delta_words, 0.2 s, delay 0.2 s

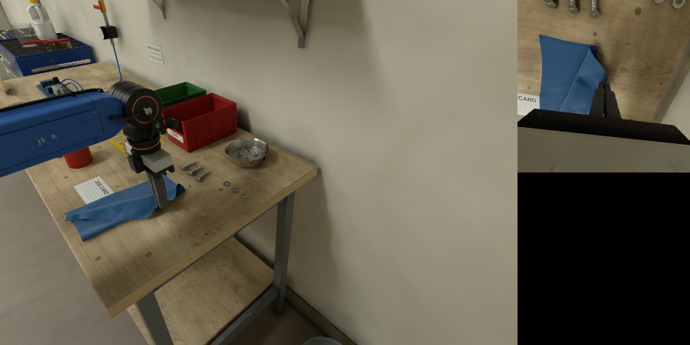R -257 510 570, 1 100 0, 74 0 -68, 3. Camera 544, 0 59 81, 100 0 0

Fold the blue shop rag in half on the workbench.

R left 11 up 32 away 20 cw 7 close 3
